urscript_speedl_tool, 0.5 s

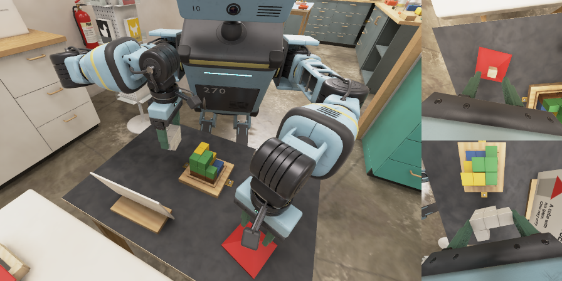R -109 367 438, 0 100 0, -23 0 -97, 82. L 108 426 188, 0 100 0, -71 0 71, 46. Base. Camera 523, 1 66 75, 100 -2 0

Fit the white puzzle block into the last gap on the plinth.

speedl(in_tool([0.240, 0.003, -0.015, 0.01, 0.00, 0.39]), a=5) # right
rq_move(90) # right
speedl(in_tool([0.000, 0.000, 0.000, 0.00, 0.00, 0.00]), a=5) # left
rq_move(147) # left
set_base([0.000, 0.000, 0.000])
